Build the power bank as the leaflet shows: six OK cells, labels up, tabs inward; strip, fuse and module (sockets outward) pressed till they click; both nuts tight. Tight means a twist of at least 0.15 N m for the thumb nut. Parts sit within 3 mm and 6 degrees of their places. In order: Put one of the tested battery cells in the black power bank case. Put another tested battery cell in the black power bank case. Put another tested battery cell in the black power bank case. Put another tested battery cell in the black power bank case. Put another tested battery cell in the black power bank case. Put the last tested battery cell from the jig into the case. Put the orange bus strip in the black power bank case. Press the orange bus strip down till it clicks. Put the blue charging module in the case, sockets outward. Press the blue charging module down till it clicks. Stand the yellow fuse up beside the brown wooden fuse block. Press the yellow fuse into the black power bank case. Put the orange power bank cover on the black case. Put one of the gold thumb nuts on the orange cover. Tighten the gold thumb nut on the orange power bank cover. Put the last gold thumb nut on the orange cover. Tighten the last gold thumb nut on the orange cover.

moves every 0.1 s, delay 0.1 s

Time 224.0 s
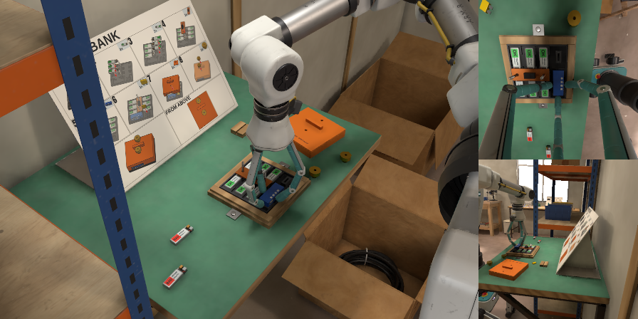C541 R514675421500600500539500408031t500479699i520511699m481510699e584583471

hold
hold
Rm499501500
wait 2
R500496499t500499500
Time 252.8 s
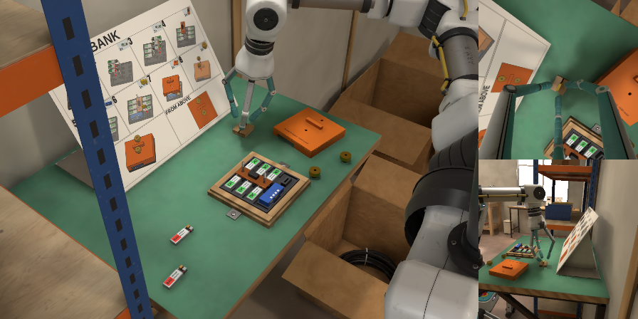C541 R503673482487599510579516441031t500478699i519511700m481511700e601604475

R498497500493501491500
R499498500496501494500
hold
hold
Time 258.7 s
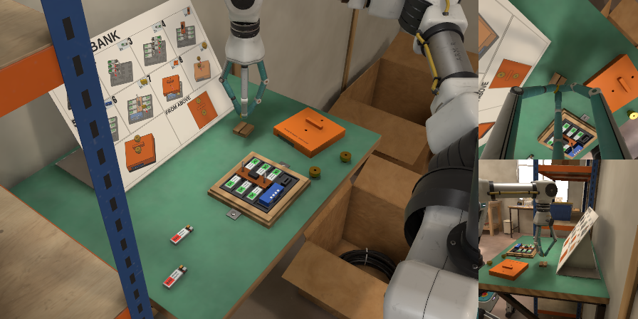C541 R503669482500600500586500448003t500490699i506503698m495503698e593602476

R500498499501500500500
hold
hold
hold
hold
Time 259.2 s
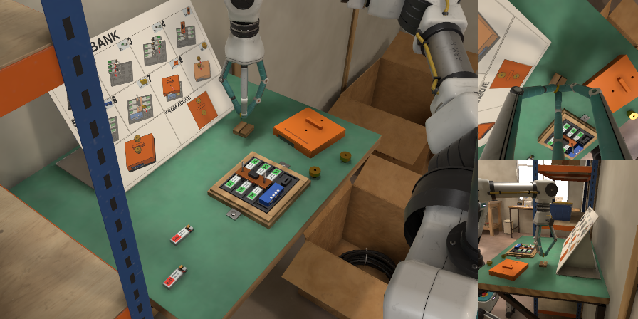C541 R503668482500600501586501448003t500490699i506503698m495503698e593602476

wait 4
R501498497500496500500t500513495i496491497
R503498494500491500500
R505498489500481500500
R508497484500472500500
R511496479500461500500
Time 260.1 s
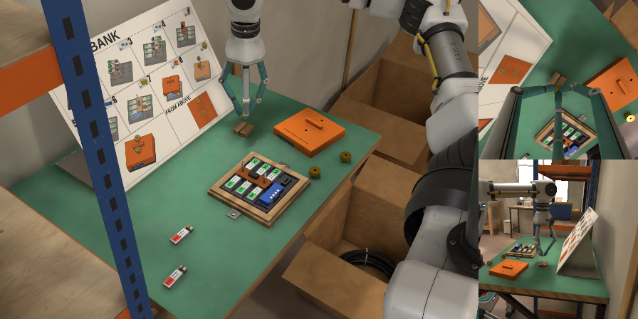C541 R504668481500600500590501455003t500490699i506503698m495503698e593602476

R513495475500454500500
R515495473500449500500e513503499
R516495473500447499500
R515494472500446499500
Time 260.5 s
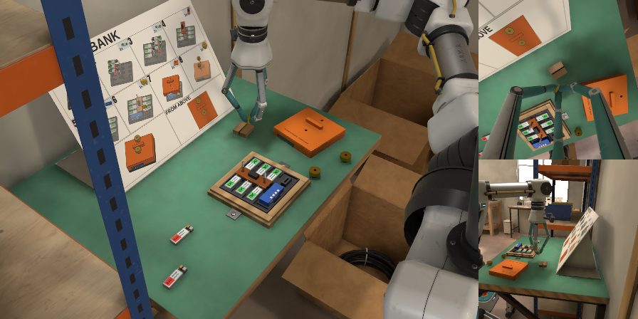C541 R507668476499600500600501492003t500490699i506503698m495503698e597603476

R515494472500446499500
R514495471499446499500
R514496471499446499500e510504500
R513495470499445500500e509502499
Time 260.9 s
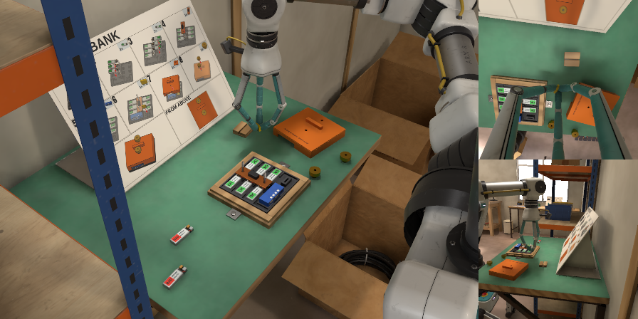C541 R512666466500600501583500555003t500490699i506503698m495503698e600604475

R514495469500445500500
R513495468500445500500
R512495468500446500500
R512495468500446500500
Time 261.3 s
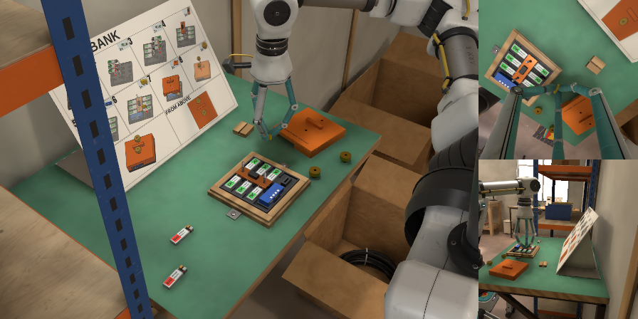C541 R517665457500600500538500593003t500490699i506503698m495503698e603604475

R512495468500446499500e505500500
R512495467500446499500
R511495467499446499500
R510496467499446500500
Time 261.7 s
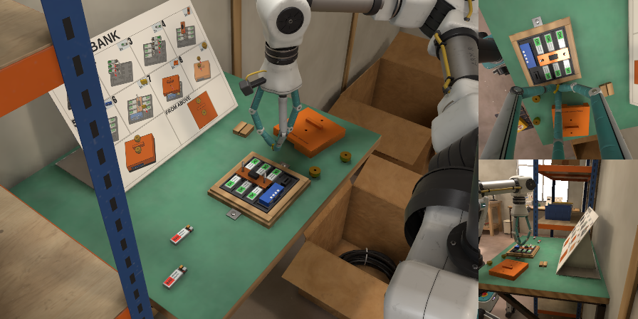C541 R520664447500600501480499598003t500490699i506503698m495503698e603604475

R510497469499447500500
R509500474500457500500e502500500
R507504480500469500500e501502500
R504509487500482500500e502503500
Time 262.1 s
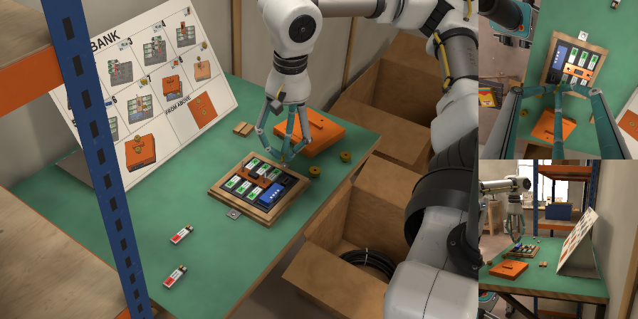C541 R523663438500600500431500572003t500490699i506503698m495503698e602605475

R503514493
R502515496
R501514498
R500510498
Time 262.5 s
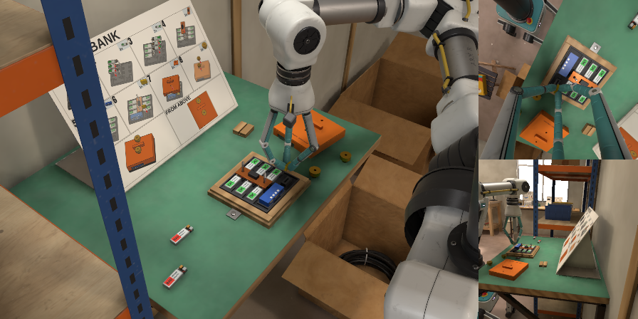C541 R524667435500600500420500560003t500490699i506503698m495503698e602605475

R500506498
hold
hold
hold
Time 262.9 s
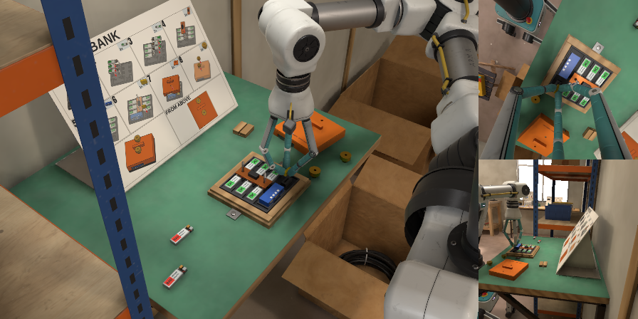C541 R524670435500600500420500560003t500490699i506503698m495503698e602606476

hold
R500500499
Re504498499
R500500499e504494498
Re505490498
R501500498e506487497
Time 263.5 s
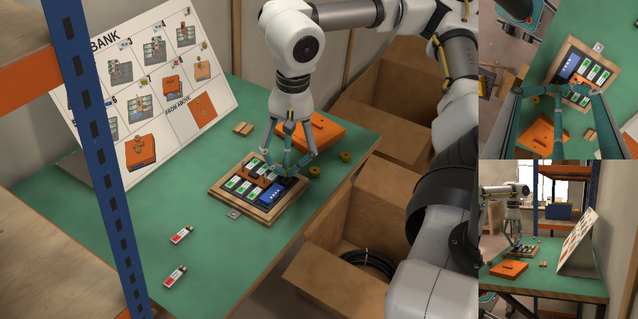C541 R524670435500600500420500560003t500490699i506503698m495503698e603605475

Re506484496
Re506482496
Re505480496
R500499499e505480496
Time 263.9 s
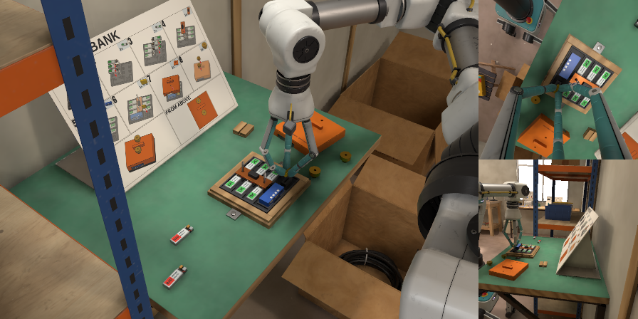C541 R525670435500600500420500560003t500490699i506503698m495503698e603600474

Re505480496
R500498498e504483497
Re504487498
hold
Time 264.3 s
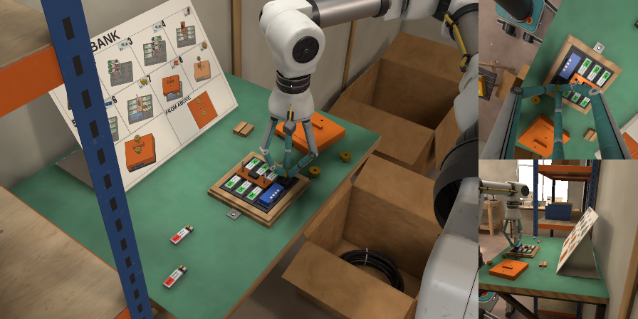C541 R525670435500600500420500560003t500490699i506503698m495503698e604593473

Re503495499
hold
hold
hold
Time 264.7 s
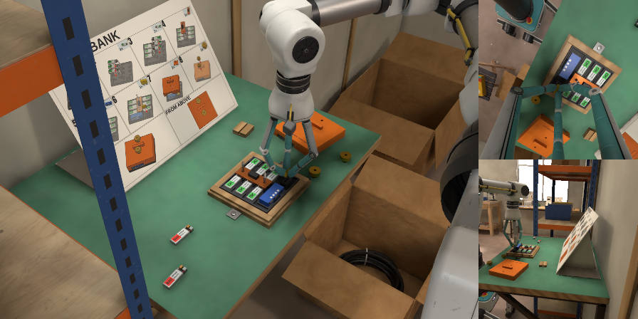C541 R524670435500600500420500560003t500490699i506503698m495503698e604591473

hold
hold
R500499499
R500500499
R500502499
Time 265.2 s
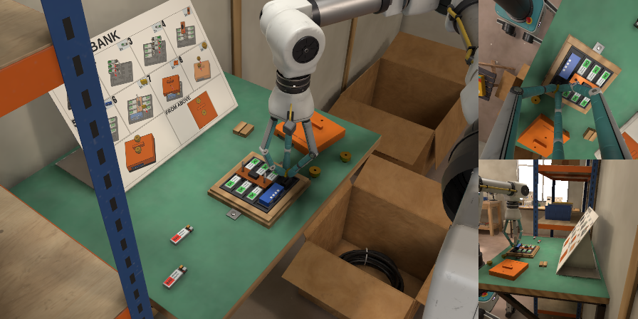C541 R524670435500600500420500560003t500490699i506503698m495503698e604591473

R500503499
R500504499
R500503499
R500503499
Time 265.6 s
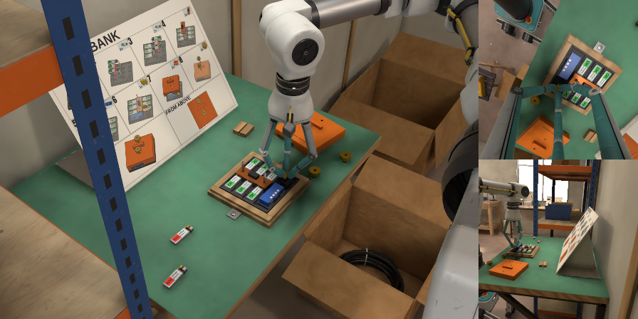C541 R524672435500600500420500560003t500490699i506503698m495503698e604591473

R500502498
R500502498
hold
R500501499
